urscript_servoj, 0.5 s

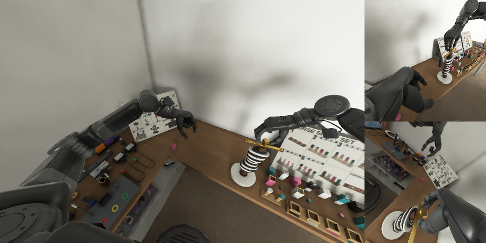R joints 80 54 -75 84 113 -73 -53, 498 -240 1083, 0 1 -100, 18 98 1, 33, tips 15 22 124, 24 71 125, 7 71 126, -10 40 66, -21 39 59. L joints 54 45 -46 110 84 -67 31, 435 83 1106, -28 -47 -84, -86 52 0, 23, tips 15 -21 125, 15 -73 126, 6 -43 74, -10 -40 66, -21 -39 60. Torso joints 397. Base. Head 15 42. Camera 75 22 1496, 72 20 -66, 26 -97 0
servoj([1.4019, 0.9348, -1.3134, 1.4597, 1.9709, -1.2673, -0.9322]) # right
rq_move(166) # right
set_thumb([0.015, 0.022, 0.124]) # right
set_index([0.024, 0.071, 0.125]) # right
set_middle([0.007, 0.071, 0.126]) # right
set_ring([-0.010, 0.040, 0.066]) # right
set_little([-0.021, 0.039, 0.059]) # right
servoj([0.9483, 0.7889, -0.7965, 1.9193, 1.4658, -1.1685, 0.5488]) # left
rq_move(195) # left
set_thumb([0.015, -0.021, 0.125]) # left
set_index([0.015, -0.073, 0.126]) # left
set_middle([0.006, -0.043, 0.074]) # left
set_ring([-0.010, -0.040, 0.066]) # left
set_little([-0.021, -0.039, 0.060]) # left
set_torso([0.397])
set_base([0.000, 0.000, 0.0000])
set_head([0.2639, 0.7244])

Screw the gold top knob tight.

servoj([1.4027, 0.9328, -1.3170, 1.4531, 1.9743, -1.2734, -0.9403]) # right
rq_move(167) # right
set_thumb([0.015, 0.023, 0.124]) # right
set_index([0.024, 0.072, 0.125]) # right
set_middle([0.007, 0.071, 0.125]) # right
servoj([0.9463, 0.7895, -0.7969, 1.9200, 1.4650, -1.1666, 0.5477]) # left
set_thumb([0.015, -0.020, 0.125]) # left
set_index([0.015, -0.072, 0.126]) # left
set_base([0.000, 0.000, 0.0001])
set_head([0.2662, 0.7244])
